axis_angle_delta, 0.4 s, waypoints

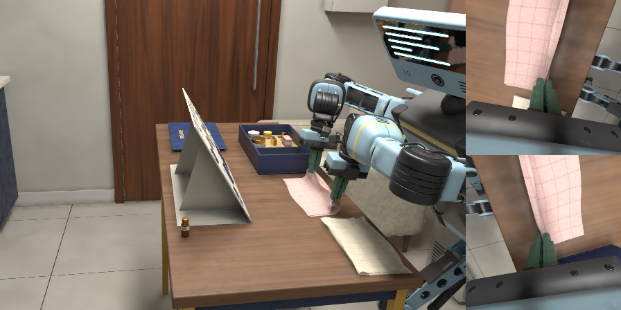R 411 -241 45, 14 14 -98, 99 -1 14, 2. L 413 -50 45, 14 -14 -98, -99 0 -15, 3. Base. Camera 931 1035 589, -19 -92 -35, -98 18 4

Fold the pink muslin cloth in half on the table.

right position: -1.8 0.0 -1.9; rotation: 0.04 -1.00 -0.03 1.5; gripper: 0.0
left position: -1.9 -0.1 -1.9; rotation: 0.14 -0.99 0.00 1.6; gripper: 0.0
base: 0.0 0.0 0.0
